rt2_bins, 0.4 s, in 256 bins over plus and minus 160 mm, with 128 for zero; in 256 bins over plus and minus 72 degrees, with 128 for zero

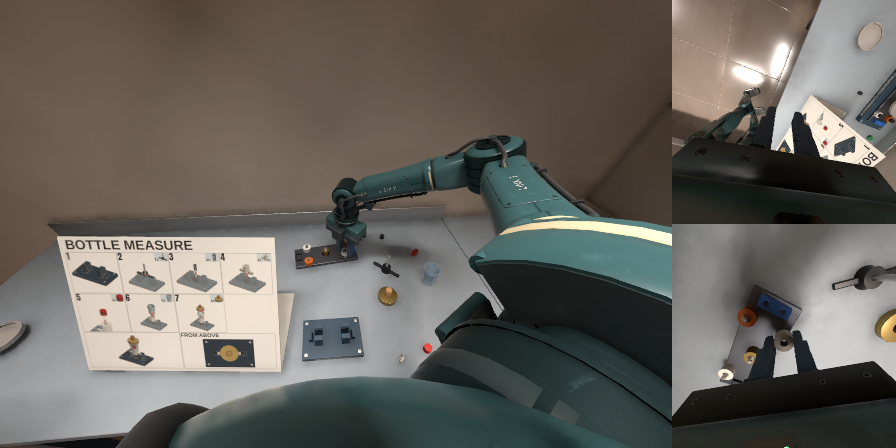R 468 -343 50, 0 -1 -100, -96 -28 0, 25. L 441 396 335, -1 0 -100, 93 -38 -1, 24. Base. Head -35 41. Camera 98 -48 567, 62 -43 -66, -57 -82 0

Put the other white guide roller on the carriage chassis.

0 128 127 113 128 128 128 219 128 128 128 128 128 128 200 128 128 128 128 128
